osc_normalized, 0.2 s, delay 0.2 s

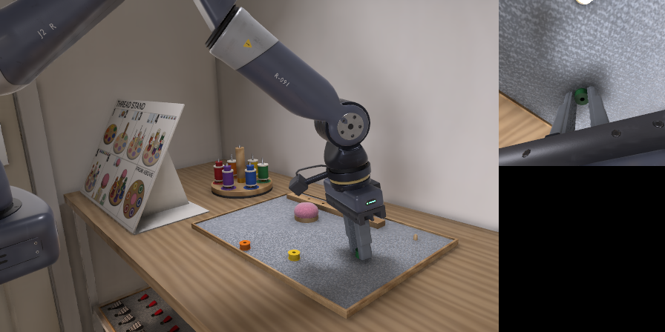R 539 -372 25, 15 -9 -99, 52 85 0, 19. Base. Camera -19 -650 333, 70 67 -25, 68 -73 -5

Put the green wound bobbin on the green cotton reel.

[0.040, 0.086, 0.070, -0.006, 0.002, 0.013, 0.71, 0.000, 0.000, 0.000]
